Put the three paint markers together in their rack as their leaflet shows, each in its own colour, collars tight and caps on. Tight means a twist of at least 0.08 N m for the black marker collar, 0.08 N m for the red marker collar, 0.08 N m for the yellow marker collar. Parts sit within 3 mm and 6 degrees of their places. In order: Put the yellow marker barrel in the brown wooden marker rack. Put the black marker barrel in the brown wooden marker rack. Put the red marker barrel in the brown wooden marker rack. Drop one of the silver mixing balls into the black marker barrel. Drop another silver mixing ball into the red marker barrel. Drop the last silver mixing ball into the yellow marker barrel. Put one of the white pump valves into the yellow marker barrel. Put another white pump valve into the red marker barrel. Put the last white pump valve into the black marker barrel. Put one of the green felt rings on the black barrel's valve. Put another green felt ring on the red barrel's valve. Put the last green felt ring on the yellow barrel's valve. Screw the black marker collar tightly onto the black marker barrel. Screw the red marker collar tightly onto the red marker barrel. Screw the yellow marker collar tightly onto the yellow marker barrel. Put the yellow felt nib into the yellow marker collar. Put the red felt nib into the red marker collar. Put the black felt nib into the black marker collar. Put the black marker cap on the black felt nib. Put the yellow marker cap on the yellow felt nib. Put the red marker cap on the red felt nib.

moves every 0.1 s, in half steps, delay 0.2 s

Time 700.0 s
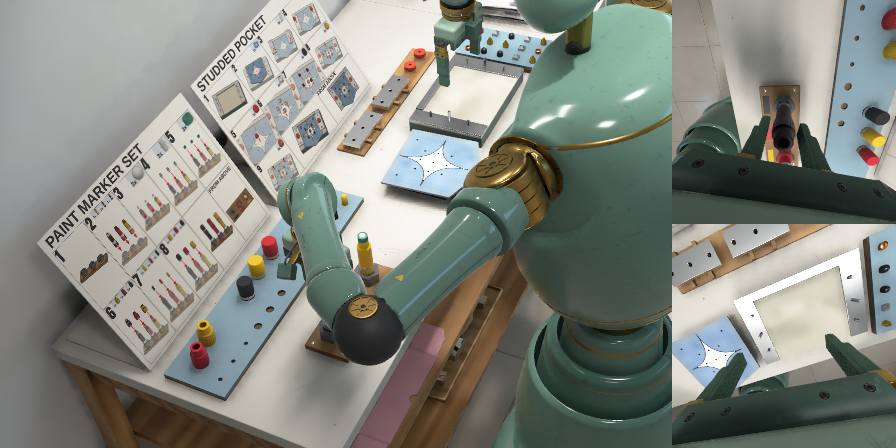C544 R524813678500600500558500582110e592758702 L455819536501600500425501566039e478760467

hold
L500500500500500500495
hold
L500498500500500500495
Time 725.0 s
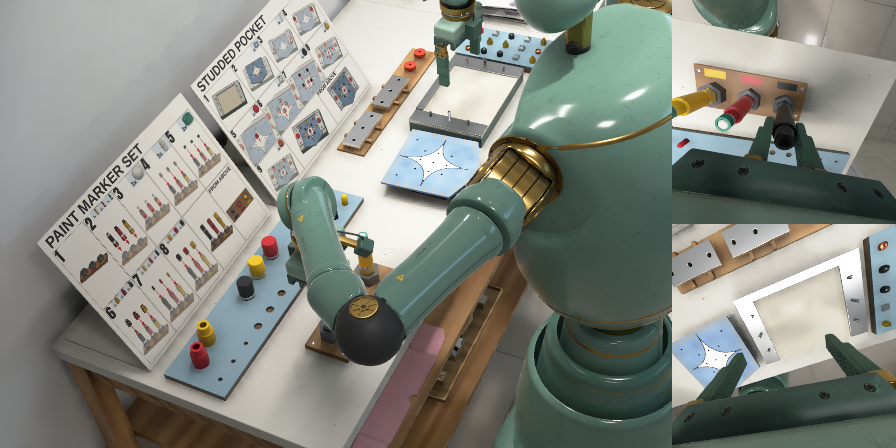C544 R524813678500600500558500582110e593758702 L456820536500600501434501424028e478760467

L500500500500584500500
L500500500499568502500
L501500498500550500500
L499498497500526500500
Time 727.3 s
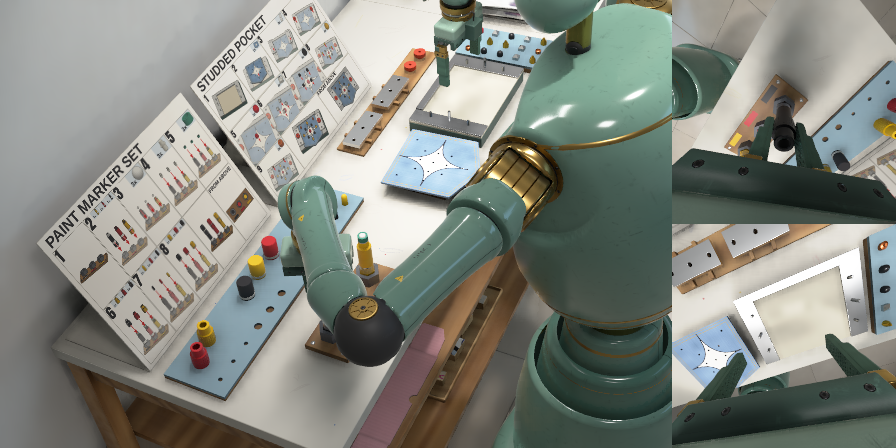C544 R524813678500600500558500582110e592758702 L456820536501600501400501505028e478760467

hold
L500500500500502500514
hold
hold
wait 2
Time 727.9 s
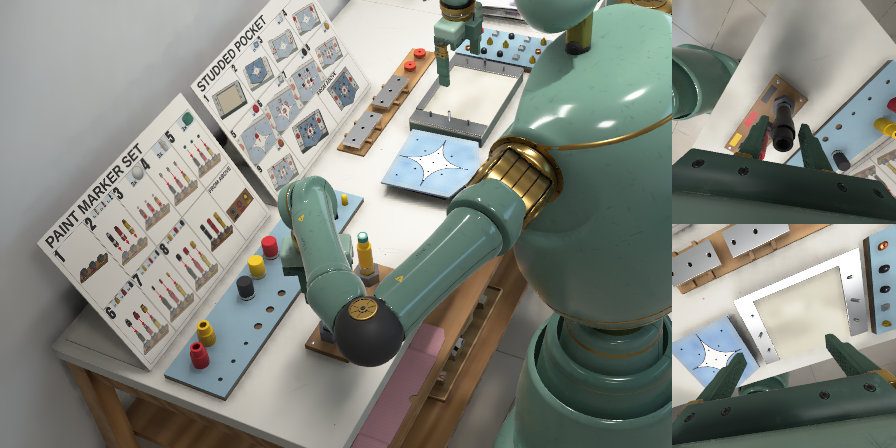C544 R524813678500600500558500582110e592758702 L456820536501600500400501506042e478761467

L501498498
hold
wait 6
L500492500500492500500
L500482500500482500500
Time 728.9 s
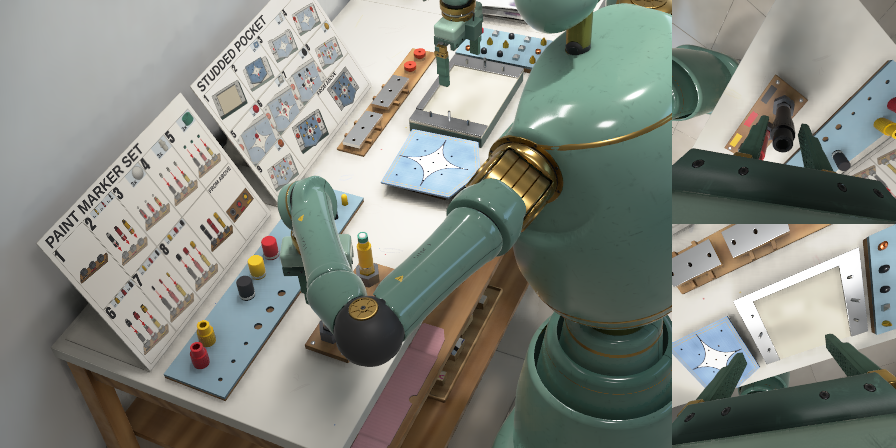C544 R524813678500600500558500582110e592758702 L456820536501600500400501506042e478760467

L500472500500468500500
L500462500500454500500
L501448498500440500500
L501442498500428500500
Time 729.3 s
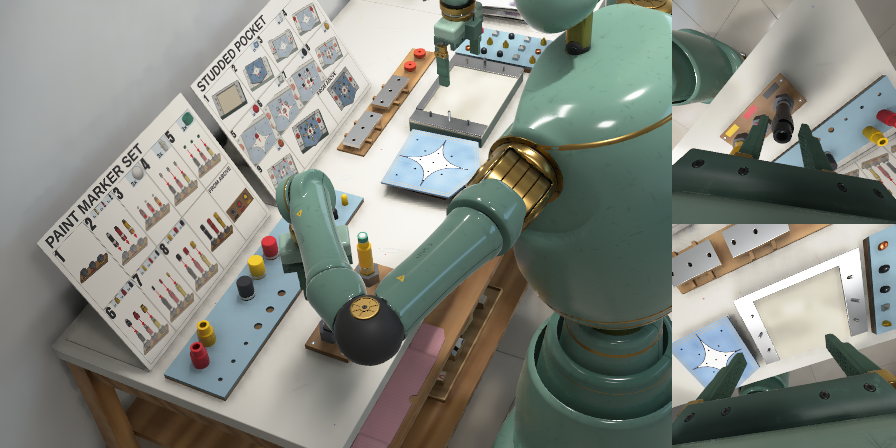C544 R524813678500600500558500582110e592758702 L455814536500600501402501482042e478759467

L489454499500420500500
L474474497500416500500
L463488493498412499500
L459496491498412499500
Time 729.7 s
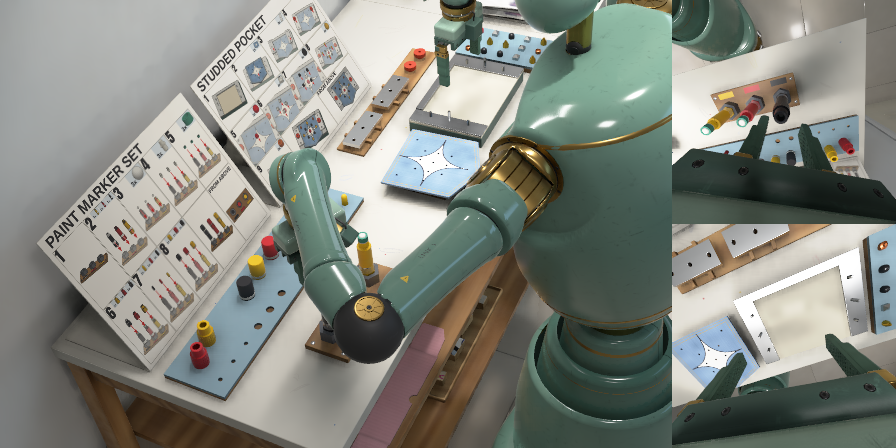C544 R524813678500600500558500582110e593758702 L453804535500600501429501430042e477759468

L458500492500410500500
L460500493500412500500
L459500491499412502500
L458500490499412502500
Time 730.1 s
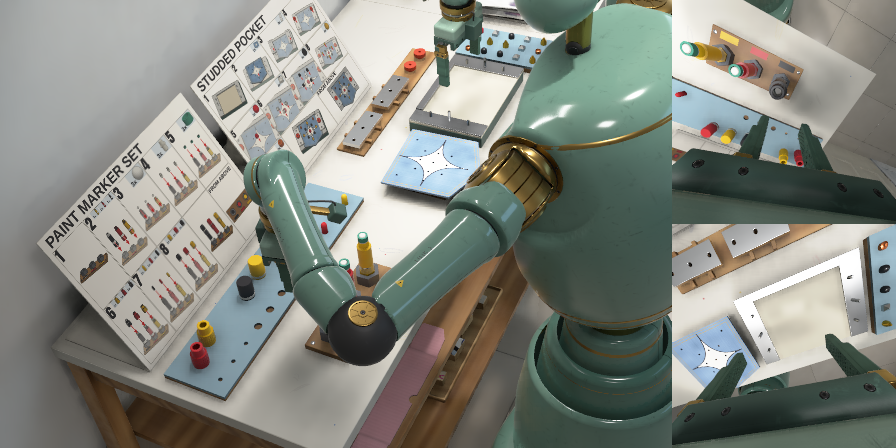C544 R524813678500600500558500582110e592758702 L444804534500600501488501401042e475763470

L458498492499412502500
L458498492500414500500
L459500491500412500500
L459500491499412502500
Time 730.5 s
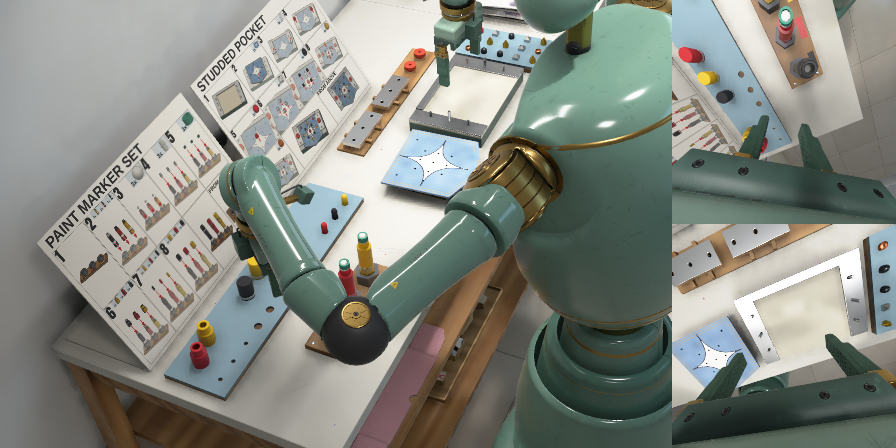C544 R524813678500600500558500582110e593758702 L434804532500600500553500415042e473766473

L459500491499414502500
L459498491499412502500
L458498492500412500500
L458498492500414500500
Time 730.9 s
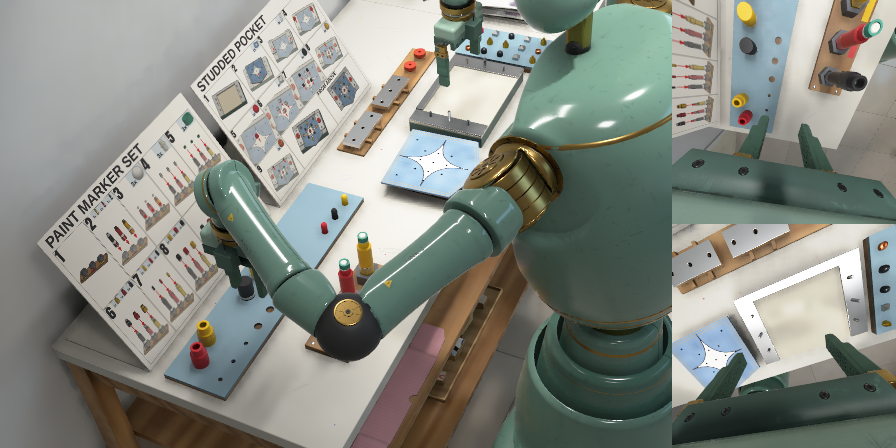C544 R524813678500600500558500582110e593758702 L425804530500600500595500468042e470767476

L458498492499412502500
L458498492499412502500
L459500491500414500500
L458500490499412502500
